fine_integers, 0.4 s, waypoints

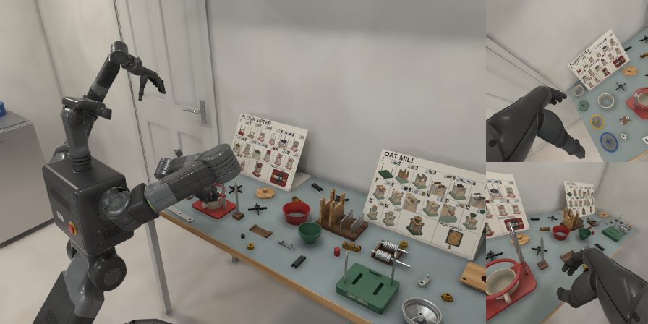R 387 -157 172, 35 24 -91, 59 -81 1, 32, tips 15 23 124, 24 70 125, 6 70 125, -10 40 67, -21 39 60. L 468 250 492, 0 0 -100, -100 0 0, 96, tips 15 12 123, 21 -106 124, 4 -106 125, -13 -107 122, -28 -104 102. Base. Camera -411 -1216 991, 61 64 -46, 70 -71 -6
38745,-15687,17216,-28016,-9197,-6271,3216,1493,2328,12421,2387,7040,12528,614,7047,12516,-987,3987,6655,-2084,3873,5962,46829,24953,49154,22218,-22200,9,9600,1504,1197,12309,2111,-10565,12424,402,-10619,12530,-1255,-10691,12154,-2815,-10436,10223,0,0,0

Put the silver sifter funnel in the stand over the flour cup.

40414,-24199,21595,-26401,-15260,-3369,3210,1464,2269,12423,2390,7035,12530,609,7001,12512,-991,3978,6653,-2110,3922,5922,46787,24891,49189,22223,-22198,5,9600,1503,1197,12309,2111,-10565,12424,402,-10619,12530,-1256,-10691,12154,-2815,-10436,10223,-6,-5,-1
